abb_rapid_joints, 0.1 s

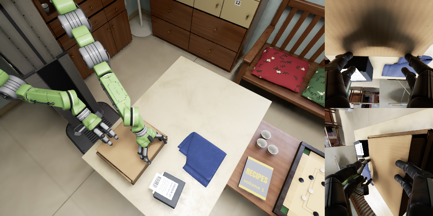R joints -27 -21 32 90 143 66 7, 545 -36 172, 74 7 -67, -66 -7 -74, 72, tips 18 -44 146, 18 44 147, -18 44 147, -18 -44 146. L joints -13 35 24 18 7 -61 -50, 719 83 102, 43 3 -90, -10 99 -1, 112, tips 17 64 147, 18 -64 147, -18 -63 147, -18 63 147. Torso joints 827. Base. Camera 960 -90 995, -36 36 -86, 73 68 -2
T_ROB_R: MoveAbsJ [-27.3,-21.0,31.6,90.3,142.8,66.1,7.2], vmax, fine, tool0;
T_ROB_R: g_MoveTo 72.3;
T_ROB_R: Set_thumb [18.2,-44.1,146.4];
T_ROB_R: Set_index [18.4,44.1,146.7];
T_ROB_R: Set_middle [-18.4,44.2,146.9];
T_ROB_R: Set_ring [-18.4,-44.0,146.3];
T_ROB_L: MoveAbsJ [-13.1,34.5,23.6,18.2,6.8,-61.0,-50.3], vmax, fine, tool0;
T_ROB_L: g_MoveTo 112.0;
T_ROB_L: Set_thumb [17.3,63.8,146.9];
T_ROB_L: Set_index [18.4,-64.2,146.6];
T_ROB_L: Set_middle [-18.4,-62.7,146.9];
T_ROB_L: Set_ring [-18.4,62.6,146.9];
Set_torso [827.4];
Set_base [0.0,0.0,0.0];

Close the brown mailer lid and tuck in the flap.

T_ROB_R: MoveAbsJ [-27.3,-20.8,31.6,90.1,142.8,66.0,7.3], vmax, fine, tool0;
T_ROB_R: Set_index [18.4,44.8,146.7];
T_ROB_R: Set_middle [-18.4,43.9,146.8];
T_ROB_R: Set_ring [-18.4,-44.3,146.3];
T_ROB_L: MoveAbsJ [-13.2,35.2,22.0,17.7,6.0,-60.1,-50.3], vmax, fine, tool0;
T_ROB_L: g_MoveTo 109.6;
T_ROB_L: Set_thumb [18.0,62.4,146.9];
T_ROB_L: Set_index [18.4,-62.2,147.3];
T_ROB_L: Set_middle [-18.4,-62.4,146.9];
T_ROB_L: Set_ring [-18.4,62.3,146.9];
Set_base [-0.1,0.0,0.0];
